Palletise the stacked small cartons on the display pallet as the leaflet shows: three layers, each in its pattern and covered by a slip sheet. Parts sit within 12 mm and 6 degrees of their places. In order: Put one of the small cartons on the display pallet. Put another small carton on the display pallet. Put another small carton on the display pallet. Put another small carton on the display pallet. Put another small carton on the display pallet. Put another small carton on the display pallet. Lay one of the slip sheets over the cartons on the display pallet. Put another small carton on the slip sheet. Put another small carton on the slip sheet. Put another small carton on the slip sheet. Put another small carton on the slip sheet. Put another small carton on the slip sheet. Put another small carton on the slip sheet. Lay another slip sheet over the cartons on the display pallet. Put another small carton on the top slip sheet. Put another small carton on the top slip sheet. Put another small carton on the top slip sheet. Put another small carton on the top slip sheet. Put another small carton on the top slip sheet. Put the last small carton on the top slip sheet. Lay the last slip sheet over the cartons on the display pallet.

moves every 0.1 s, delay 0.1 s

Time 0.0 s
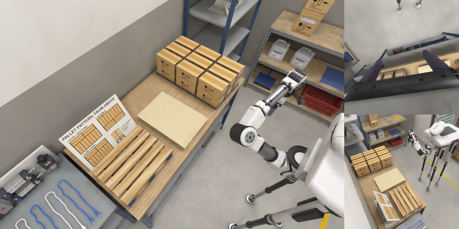C556 R642718405499600500434499425110e578687347

hold
R500497500
R500490500e500491500
R500483500e500482500
R501481500e499479500
R500486500e499484500
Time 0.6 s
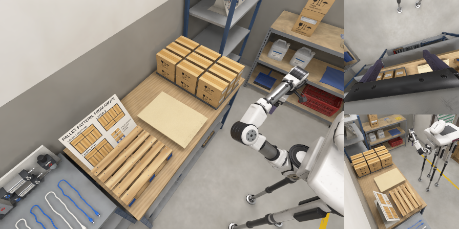C556 R642713405499600500434499425110e578683348

R500493500
hold
hold
hold
hold
hold
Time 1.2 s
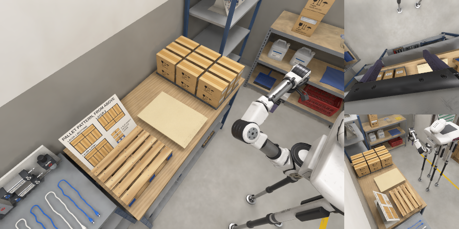C556 R642710405499600500434499425110e578679348

R501500501
R503499504502500498500
R507497509503500496500
R512496514505500494500
R517495519506500493500e502500507
R521492523508500491500e502500507
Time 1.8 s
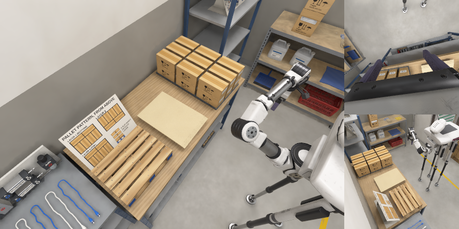C556 R647709410507600506435509425110e579679350

R525488527510500488500e502501509
R529485530512500486500e502503512
R532481534513500484500e503503514
R536475538514501482500e504503516
R539469540515501480500e504503518
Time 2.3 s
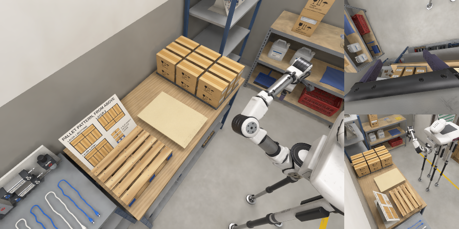C556 R661702425528593523439536429110e580680355

R541463541516500479500e505504519
R541456542517500477500e506504520
R541448542518500475500e507505521
R541441541519500473500e508505522
R539435539519500472500e510505523
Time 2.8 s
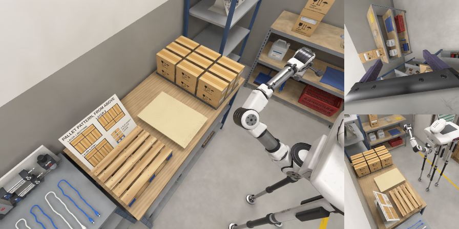C556 R684676448564560548465578448110e585682368

R535429537519501471500e511506524
R529424533520501469500e512506524
R523420529520500468500e513506524
R517418524520500468500e515505524
R510417520520500468500e518505524
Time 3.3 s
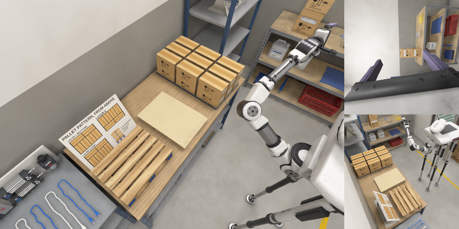C556 R699637464582501558513597479110e592684381

R502419515520501467500e519505524
R494422510520501466500e520506523
R487428506520500466500e521505522
R481435502519500467500e523505522
R475442498519500467500e524504521
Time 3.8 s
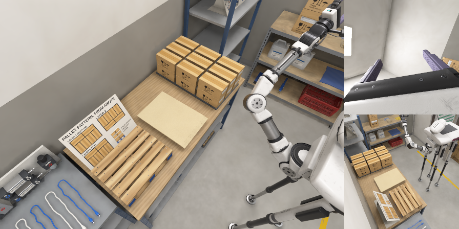C556 R698602469568444548561579506110e601686391

R471450494519500468500e525504520
R468460492519500469500e526504519
R467470490518500470500e527504518
R467480488517499470500e528505517
R467488486517499471500e528505516
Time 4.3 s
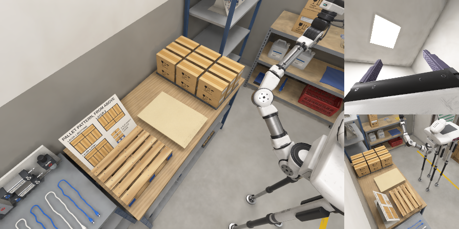C556 R683580465526406523592531524110e614688400

R469496485517499473500e528505515
R472504484516499475500e528504514
R475511484515499476500e526505511
R478516485515499477500e527504510
R481520485514498479500e527502510
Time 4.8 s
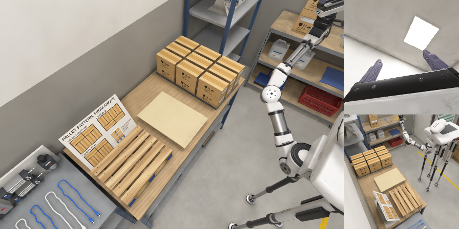C556 R667581456477403493593476526110e630691408

R485523486513498480500e525503507
R488524486512498482500e523503506
R491525487512498484500e522502505
R494525488511498485500e520502503
R496524490509499487500e518502504
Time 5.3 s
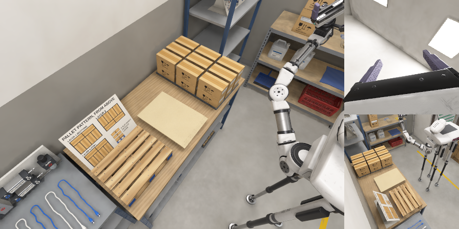C556 R661592450451417474581446521110e639692410

R498522491508499489500e516502503
R499519493507498491500e514501502
R500517494506498492500e512501501
R500513495505499494500
R500510496503500496500
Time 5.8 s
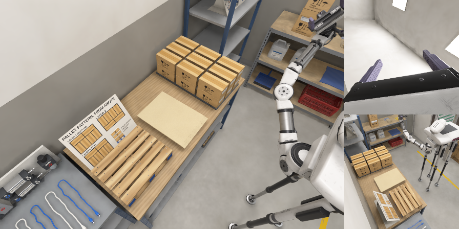C556 R661602446439430463570430515110e646693412

R500506498502500497500
hold
hold
hold
hold
R501500499500500499500
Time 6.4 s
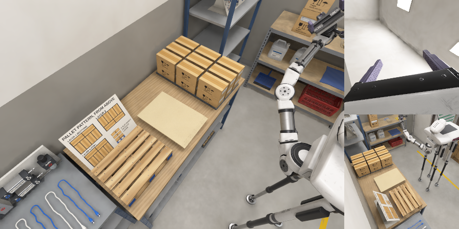C556 R660604445436433461568428513110e648694412

R503499497499501498500
R505497494498503496500
R507496491498505494500
R508496488497506492500e514502501
R508495485496506490500e517504501
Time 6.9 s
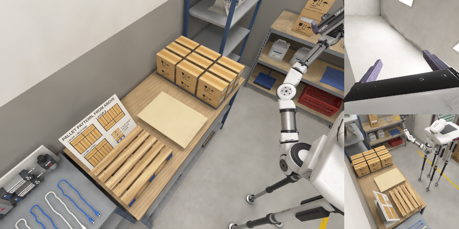C556 R663603442430437466563423512110e650693412

R507495483495508489500e519503501
R505494480494509487500e521502499
R502495478492510486500e523503499
R498496477490512484500e525503498
R492499477489513483500e527504497
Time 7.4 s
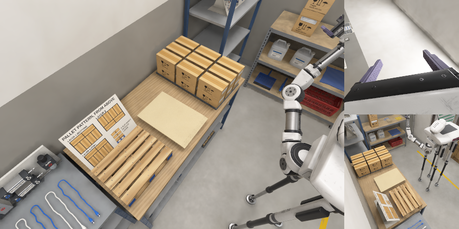C556 R665600432413452485546412513110e661695412

R486502478488514483500e529504497
R480507482486515482500e531506495
R474513487484515482500e532506494
R470520493482516482500e533507492
R466528499480517483500e533507491
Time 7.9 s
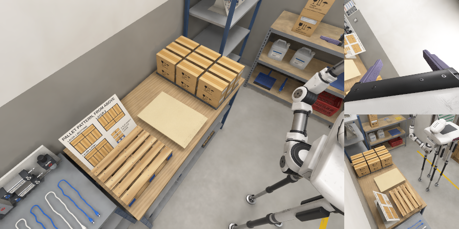C556 R654603423403483519522407528110e676697409

R464538506479518483500e535508489
R465548512478519483500e534510488
R469557519476519484500e534509486
R473566523475520485500e534510484
R479575526474521487500e533510483
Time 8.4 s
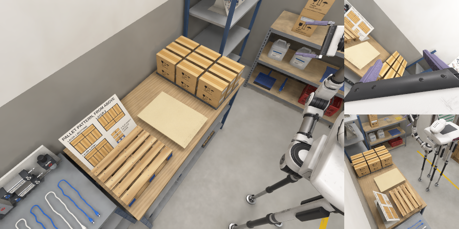C556 R636627428416525549511420559110e693702404

R487582526473521488500e532511482
R495587524473521489500e530511481
R502591521474521490500e529512480
R508592516474521491500e527511479
R513590511475520492500e525510479
